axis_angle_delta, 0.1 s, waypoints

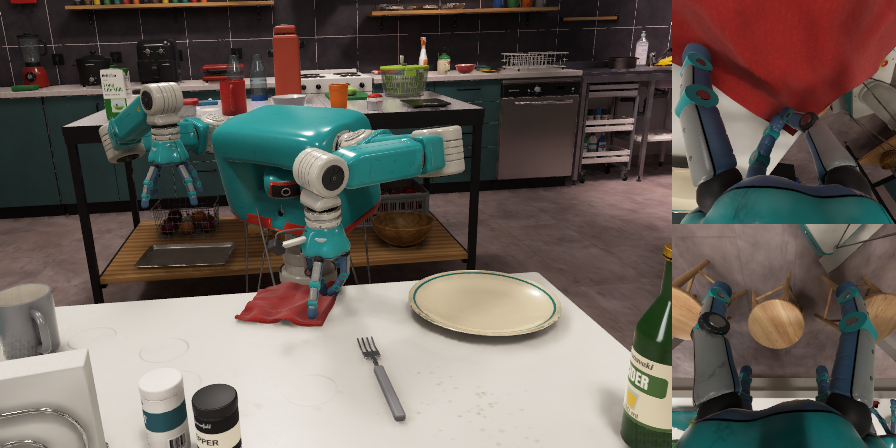R 447 8 102, 0 0 -100, 0 100 0, 126, tips 0 -73 123, 72 0 123, 0 72 123, -72 0 123. L 490 489 14, -9 -6 -99, 40 -91 2, 0, tips 0 3 124, 87 0 115, 0 -6 124, -86 0 116. Camera 1182 1079 426, -74 -60 -31, -62 78 -3

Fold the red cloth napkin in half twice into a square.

right position: 0.1 0.0 -0.1; rotation: 0.81 0.59 -0.03 0.3
left position: -0.4 0.4 -0.5; rotation: 0.03 0.05 -1.00 9.5; thumb: 0.0 -0.5 -0.3; index: -0.1 0.0 0.1; middle: 0.0 0.6 -0.3; ring: 0.0 0.0 0.0
